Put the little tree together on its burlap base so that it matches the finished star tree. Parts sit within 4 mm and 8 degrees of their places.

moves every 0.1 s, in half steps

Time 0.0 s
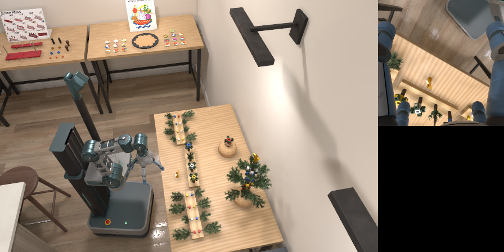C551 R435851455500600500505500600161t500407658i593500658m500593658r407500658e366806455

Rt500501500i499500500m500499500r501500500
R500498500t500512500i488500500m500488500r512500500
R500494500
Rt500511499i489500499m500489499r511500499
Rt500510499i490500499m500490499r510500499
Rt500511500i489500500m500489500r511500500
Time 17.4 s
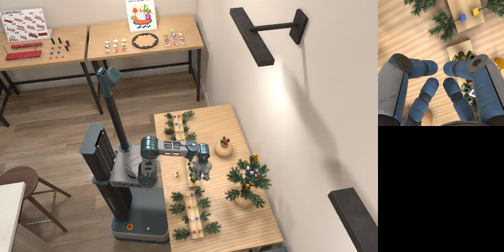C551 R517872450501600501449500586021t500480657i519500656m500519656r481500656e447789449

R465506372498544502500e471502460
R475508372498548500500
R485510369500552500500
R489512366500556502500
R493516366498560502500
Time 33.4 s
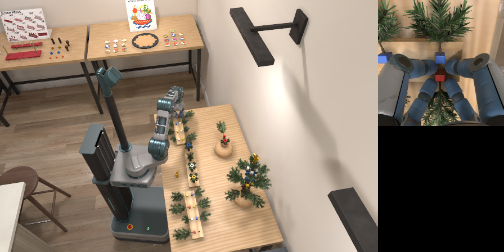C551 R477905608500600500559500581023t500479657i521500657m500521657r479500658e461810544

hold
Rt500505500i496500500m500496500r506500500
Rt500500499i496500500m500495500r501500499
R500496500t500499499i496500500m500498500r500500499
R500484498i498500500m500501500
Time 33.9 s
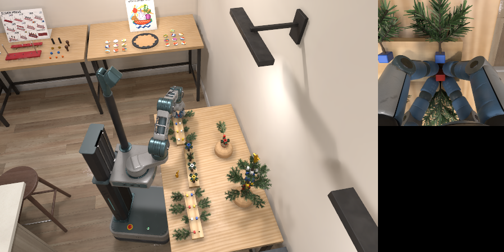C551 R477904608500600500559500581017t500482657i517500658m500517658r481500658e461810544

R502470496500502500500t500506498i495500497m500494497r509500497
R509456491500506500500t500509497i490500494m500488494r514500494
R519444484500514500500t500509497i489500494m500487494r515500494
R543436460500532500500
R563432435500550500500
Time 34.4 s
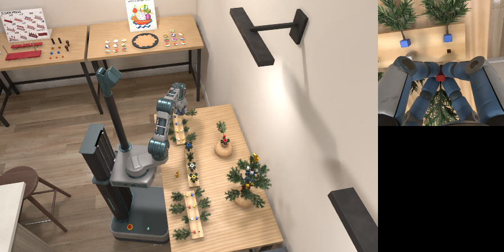C551 R483890601500600500572500569014t500484657i516500657m500516657r483500658e462805537

R578436421500562502500t500508496m500488494r514500493
R583444417498568502500t500509496i488500494m500486493r516500492
R583450417498572500500t500510495i486500493m500485492r518500491
R583452417498572500500t500511495i485500492m500484491r518500490
R583454413500570500500
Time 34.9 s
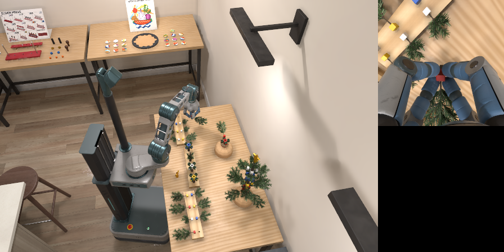C551 R505876579500600500599500513013t500484657i515500657m500516657r483500658e468798520

R585460413500566500500r518500490
R587464410498554500500
R589468408498542500500
R589472408498532500500t500509496i488500494m501487493r516500492
R589476408500526500500t500508496i490500495m501488494r514500493
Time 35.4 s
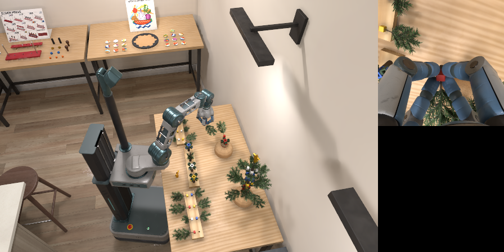C551 R529867555499600500596501471013t500484657i516500657m500516657r483500658e475796507

R591482410500524498500m501488494
R593488408500524498500i491501495m501489494
R595490408498524500500i490501495m501488494e554526471
R595490410498524500500t500509496i489501495m501487494r515501492e560536473
R589500414500522500500t500509495i488501494m501486493r516501491e556534475
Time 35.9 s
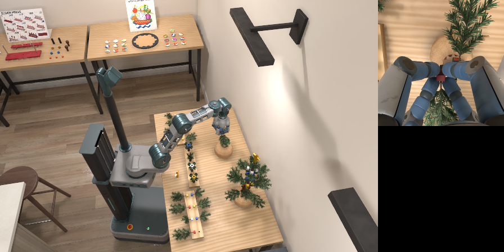C551 R554864531499600500587501450013t500484657i516500657m500517657r483500658e488802499

R576512423500518498500t500510495i486501493m501484492r518501490
R550524448500512498500t500511494i486501492m501484491r518501490
R527528468500508498500i486501492m501484491r518501490
R509520487i486501493m501484492r518501490
R502508498i486501493m501484492r518501490
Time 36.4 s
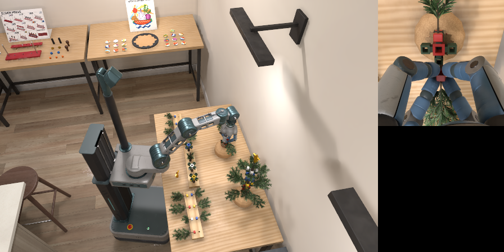C551 R563869520500600500582500443013t500485657i516500657m500516657r484500658e496807495

Ri486501493m501484492r518501490
Ri486501493m501484491r518501490
R498500500i486501493m502484491r518501490
R492504503i486501493m502484491r519501490
R488506503i486501493m502484492r519501490
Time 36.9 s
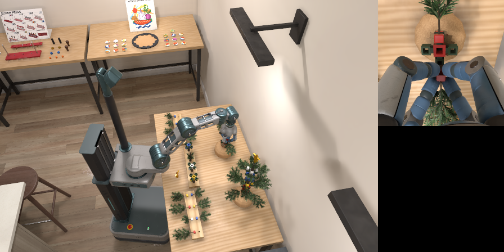C551 R562870521500600500582500443013t500485657i516500657m500516657r484500658e495806495

R490504503i486501493m502484492r519501490
R496502500i486501493m502484492r519501490
Ri486501493m502484491r519501490
Ri486502493m502484491r519502489
Ri486502493m502484491r519502489
R500502498i487502493m502484491r519502489
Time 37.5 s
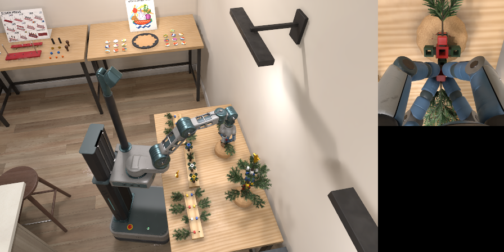C551 R561870521500600500582500443013t500485657i516500657m500516657r484500658e494805495

R502504498i487502493m502484491r519502489
R500506498i486502493m502484492r519502490
R498506498i486502493m502484492r518502490
R498506500i486502493m502484492r518502490
R498506500i486502493m503484491r519502490
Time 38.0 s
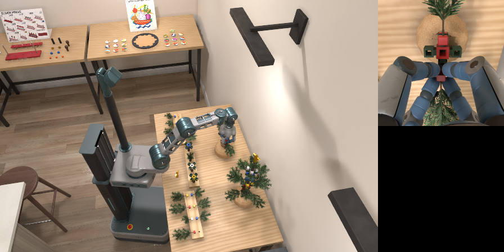C551 R561872521500600500582500443013t500485657i516500657m500516657r484500658e494805495

R500508500i486502493m503484491r519502490
R500508500i486502493m503484491r518502490
R500510500i486502493m503484492r518502490
R500512502i486502493m503484492r518502490
R500510502t501507497i491502496m503489495r513502493
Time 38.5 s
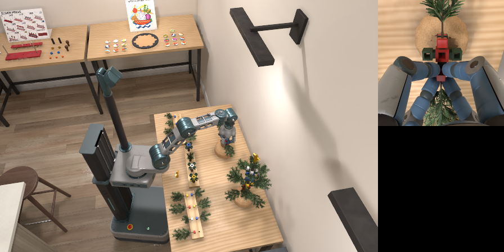C551 R561874521500600500582500443013t500485657i516500657m500516657r484500658e494806495

R500510500i491502496m503488494r513502493
R500510500i491502496m503488494r513502493
R500510498i490502495m503488494r513502493
R500500500i490502495m503488494r513502493
Rt501509496i489502495m503486493r515502493
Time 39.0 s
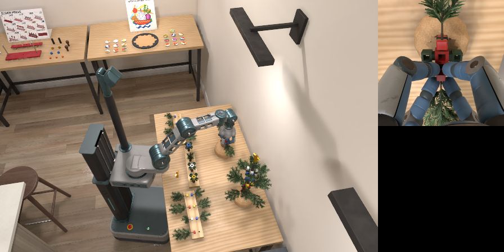C551 R561876521500600500582500443013t500484657i516500657m500517657r484500657e494806495

Rt501509496i489502495m503486493r515502493
Rt501509496i489502495m503486493r515502493
Ri489502494m503486493r515502492
Ri489502494m503486493r515502492
Rt501508496i489502495m503487494r514502493
R500500498t500504498i495501498m501494497r507501497
Rt500499500i501500500m500501500r499500500
Rt500498500i502500500m500502500r497500500
Rt500496500i504500500m500504500r496500500
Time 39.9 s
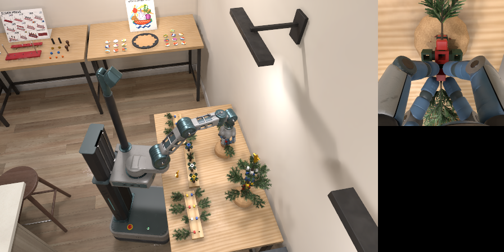C551 R561876521500600500582500443016t500483657i517500657m500518658r483500658e494806495

hold
Rm500502500
Rr498500500
Rt500499500
R500498502
R499494506
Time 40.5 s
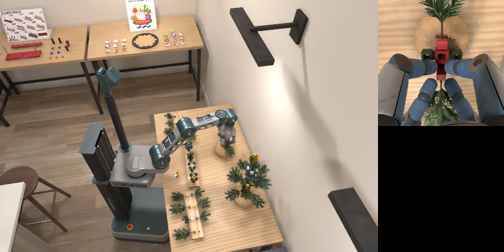C551 R561875521500600500582500443023t500479657i521500657m500521658r478500658e494806495

R499480506r500500499
R498464504
R483456493
R460456479
R434466459500502500500
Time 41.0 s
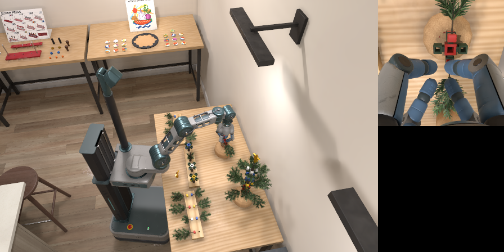C551 R556866519501600500582499443023t500479657i521500657m500521658r478500657e490802493

R415480441500504500500
R404494430500508502500
R401504426500512502500
R403510422500516502500
R407512415500520502500
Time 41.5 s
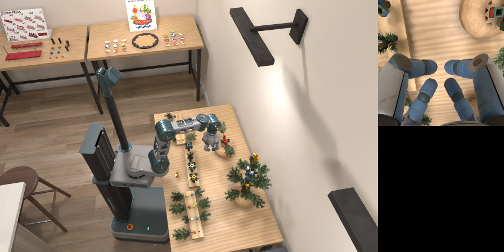C551 R531866500501600500576499435023t500479657i521500657m500521658r478500657e466790477

R414516407500526502500
R423522398498534502500
R431526393498540502500
R433526391500544502500e432502454
R439526389500548502500
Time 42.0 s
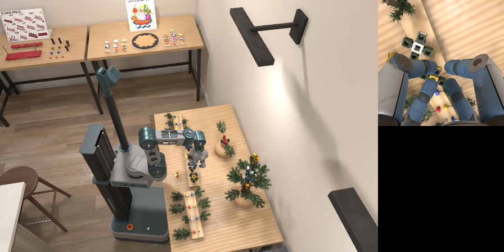C551 R511872472501600500549500413023t500479657i521500657m500521658r478500657e443788463

R444526386500554502500
R454530387500560502500
R462532385498564502500
R468536382498568500500
R474538384498572500500
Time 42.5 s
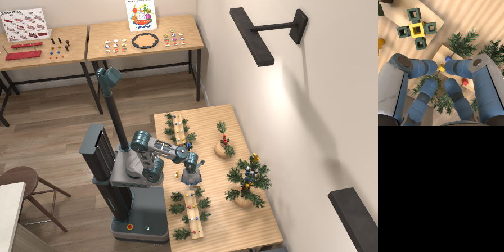C551 R500881442500600500493500400023t500479657i521500657m500521658r478500657e435789458

R481538387498574500500
R489538391498572500500
R492536410498558500500
R497530438498540500500e527500468
R501520466498522498500
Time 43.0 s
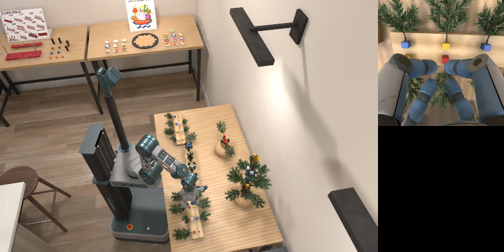C551 R498890419499600500445500417023t500479657i521500657m500521658r478500657e444788451

hold
hold
hold
R500500500
R500506500
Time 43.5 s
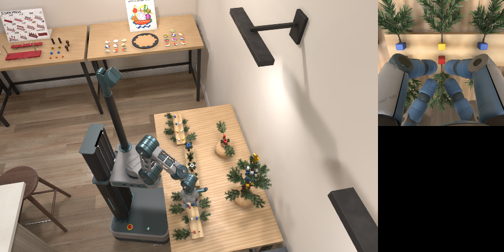C551 R498891418500600500443500418023t500479657i521500657m500521658r478500657e444788449

R502530500
R504550500
R502554498
R500546496
R498532496
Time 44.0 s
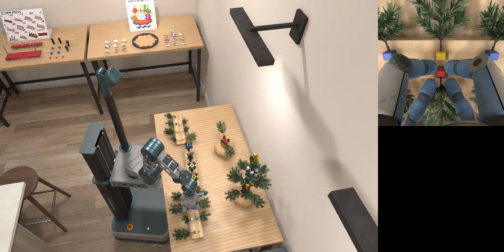C551 R498902418500600500443500418023t500479657i521500657m500521658r478500657e451789446

R500522498
hold
hold
hold
R498500500
Rt500505500i495500500m500495500r504500500
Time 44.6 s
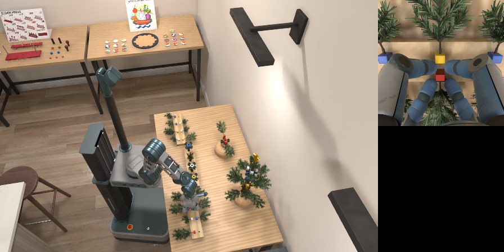C551 R498904417500600499443500418023t500479657i521500657m500521658r478500657e453790445

R500500500
Rm500495500
Rt500499500i495500500m500495500r504500500
R500496500t500502499i498500499m500497498r501500499
R500484498t500506497i492500496m500491495r507500496
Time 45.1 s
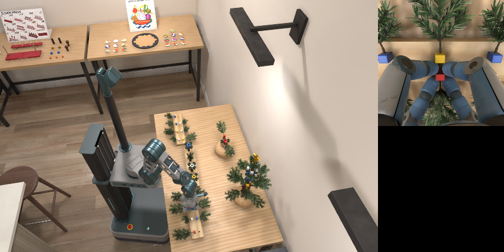C551 R498904417500600499443500418016t500482658i516500658m500517658r481500658e453790445

R502468500t500511495i487500492m500486492r513500493
R505454508t500512494i484500491m500483491r516500492
R510444519t500511495
R526438544t500510495i486500492
R540436571
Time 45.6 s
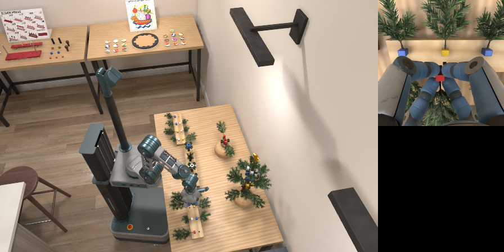C551 R501892422500600499443500418013t500484657i515500657m500516657r483500657e446788451

R550444592
R553454604
R556460612e517500533
R558464616
R556468618
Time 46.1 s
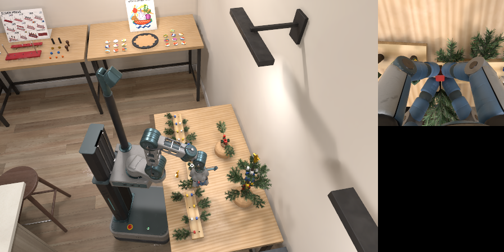C551 R515879449500600499443499418013t500484657i515500656m500516657r483500657e448788462

R558472620
R560476615
R561476609
R559476607502500500500
R558478612
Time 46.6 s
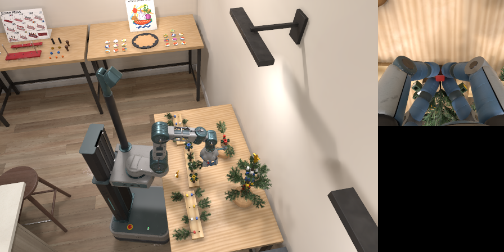C551 R530872479500600499443499418013t500484657i515500656m500516657r483500657e461789474

R556480612
R558482612
R557488610
R557494610
R555496604
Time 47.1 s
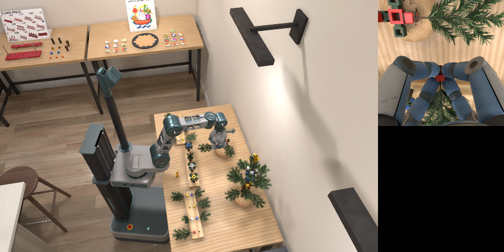C551 R546868509499600500443499418013t500484657i515500656m500516657r483500657e477793489

R550496592
R536500569
R524504544
R512504519
hold
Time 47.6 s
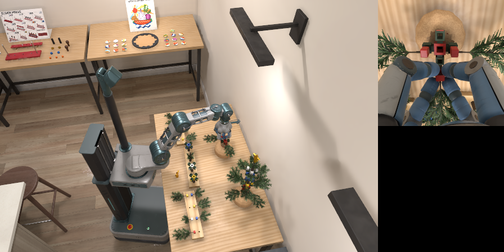C551 R554868526499600500443499418013t500484657i515500656m500515657r483500657e487800500

hold
hold
R502506502500504500500
R506514501500508500500
hold
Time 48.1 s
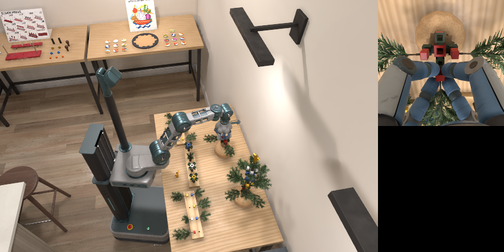C551 R554869526500600500442500419013t500484657i515500656m500515657r483500657e487800500

Ri486499493m499484491r516499492
Ri486499493m499484491r516499492
Ri486499493m499484491r516499492
R500502500i486499492m499484491r515499492
R498504500i486499492m499484491r515499492
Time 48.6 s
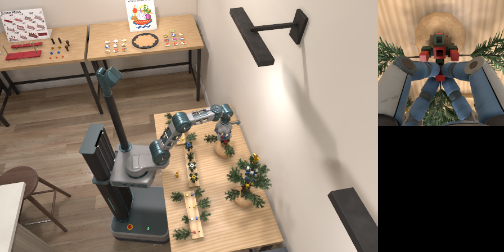C551 R555870526500600500440500420013t500484657i515500657m500515657r483500657e487800500

R498506500i486499492m499484491r515499492
R498506500i486499493m498484491r516499492
R498508498i486499493m498484491r516499492
R500506498i486499493m498484491r516499492
R500506500i486499493m498484492r516499492
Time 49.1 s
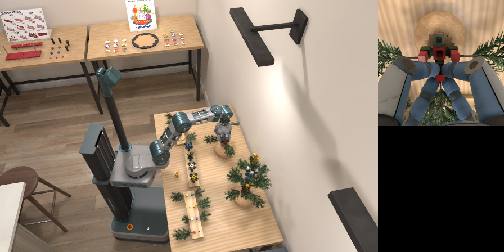C551 R555872526500600500441500420013t500484657i515500657m500515657r483500657e487800500

R502506502i486499492m498484491r515499491
R500508500i486499492m498484491r516499491
R500508500i486499492m498484491r516499491
R500506500i486499492m498484491r515499492
R500508500i486499493m498484491r515499492
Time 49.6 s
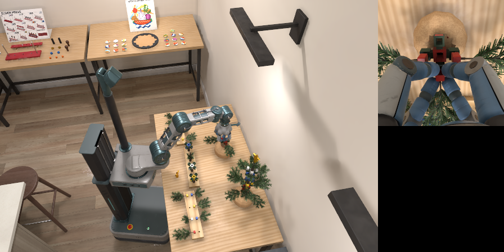C551 R555874526500600500440500420013t500484657i515500656m500515657r483500656e488800500

R502508500i486499493m498484491r515499492
R500500500i486499493m498484492r516499492
Ri487499493m498484492r516499492
Ri486499493m498484492r516499492
Ri486499493m498484491r516499492
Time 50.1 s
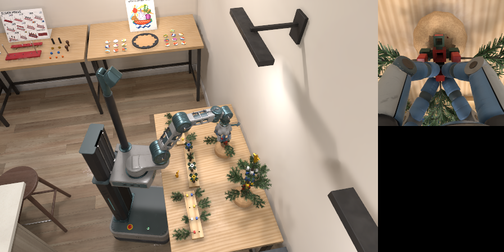C551 R555874526500600500440500420013t500484657i515500657m500516657r483500656e488800500

Ri486499493m498484491r516499492
Ri486499493m498484491r516499492
Rt500508496i488499493m498485492r514499492
Rt500504498i494499497m499493497r507499497
R498500502t500499500i501500500m500501500r499500500
R498498502t500497500i503500500m500503500r497500500
R498496500t500497500i503500500m500503500r497500500
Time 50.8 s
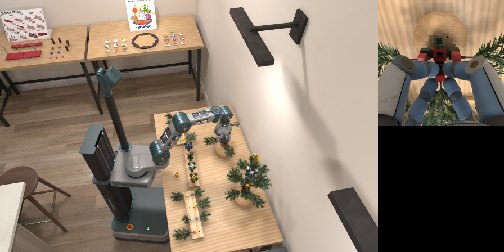C551 R554874526500600500440500420017t500483656i517500657m500518658r480500657e488800500

R500492500
R500490500
R502486500500502500500
R500480498
R500484498
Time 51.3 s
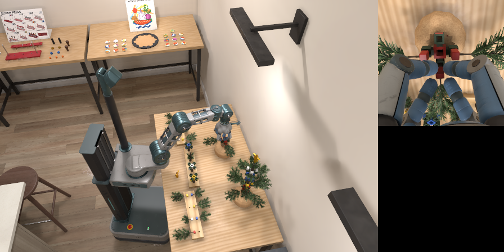C551 R555870526500600500440500420020t500481657i518500657m500519658r479500657e487800500

R500492498t500499500i502500500m500501499r501500500
Rm500502500
Rt500499501i502500501
Rt500501501i499500501m500498501
R496500500t500504500i496500500m500495500r504500500
R492500499500498500500t500505500i495500500
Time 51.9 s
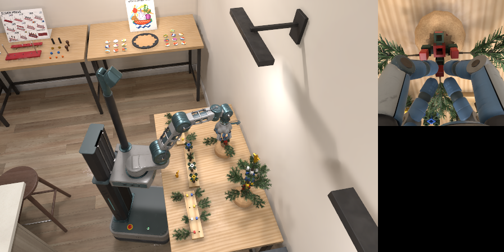C551 R554870526500600500440500420017t500482657i518500657m500518658r481500657e487800500

R490502497t500505500i495500500m500495500
R494504497i497500500m500497500r504500500
R500506498t500503499i495500498m500494498r504500499
R504508502t500506497i490500495m500489495r510500496
R508510501t500499500i500500501m500501500r501500501
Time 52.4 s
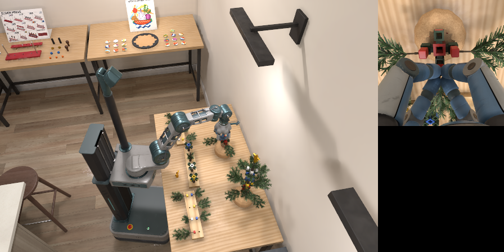C551 R554871525500600500441500420004t500488656i511500656m500511656r488500656e486799500

R508512501t500498501i502500501m500503501
R506514501t500497502
R506518501
R502502500r497500502
R502498498
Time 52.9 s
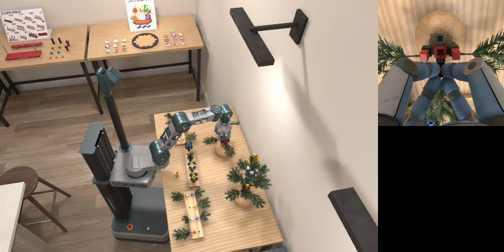C551 R554871526500600500441500420010t500485658i514500657m500514657r487500657e487800500

hold
hold
R502502500r497500501
Rt500501499
hold
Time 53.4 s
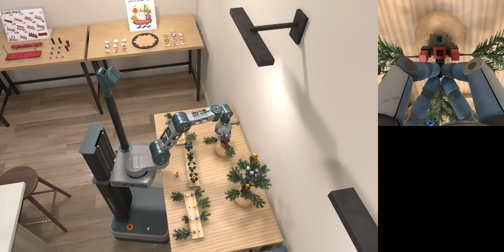C551 R555871526500600500441500420010t500486657i514500657m500514657r485500657e487800500

Rr498500501
R504502500
R506502501
R508500501
R508500501
R508500501r500500501
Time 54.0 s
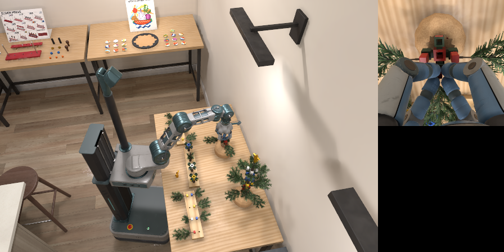C551 R556871526500600500441500420009t500486657i514500657m500514657r484500658e489801501

R506500501
R504500502r501500500
hold
R502502500r502500499
hold
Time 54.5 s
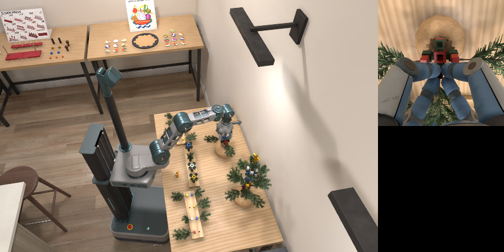C551 R557871526500600500441500420009t500486657i514500657m500514657r484500658e489802501

Rr502500499
hold
hold
R498502502
hold
R496504500
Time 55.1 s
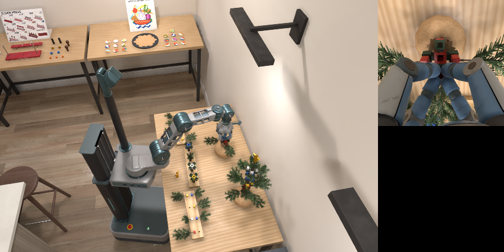C551 R557871526500600500441500420009t500486657i514500657m500514657r486500658e489801501

R496504500
R496506500
R496506500
hold
R498504498
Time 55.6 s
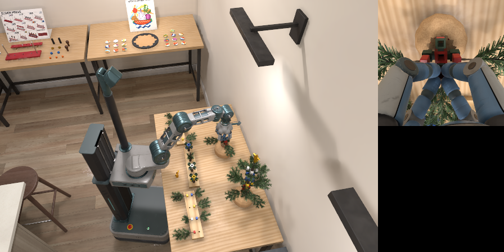C551 R556872526500600500441500420009t500486657i514500657m500514657r486500658e488801501

R498506500
R496506500r499500500
Rm500501501
R498506500
hold
Rm500502502
Rt500493500i507500500m500511502r491500501
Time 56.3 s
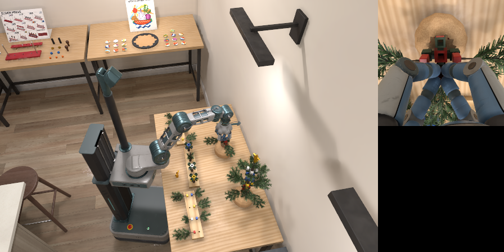C551 R555873526500600500441500420008t500486657i514500657m500513657r486500657e488801501

R498500502m500512502r489500501
R498490502m500514502r489500500
R498472500t500495501m500507501r497500500
R491462491t500497501m500500499r501500499
R473460468t500499501m500497499r503500500
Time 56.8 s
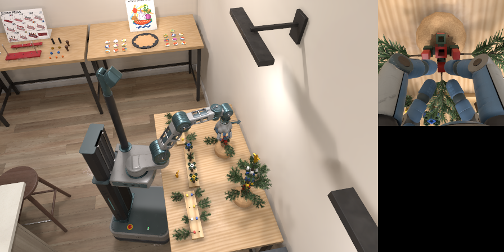C551 R554868526500600500441500420028t500478657i521500657m500525658r477500657e487800501

R453464444m500496499
R433474423
R424488406
R423498396
R427504390
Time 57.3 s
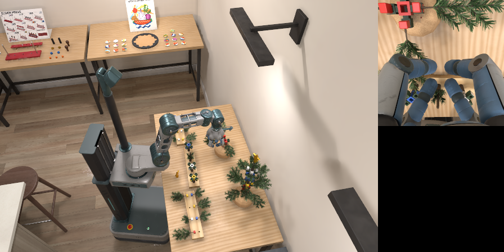C551 R538863505501600500441500420024t500478658i521500657m500521657r479500657e468790487

R432508385
R438512381498498502500e435492441
R444516378
R446518378
R448518382
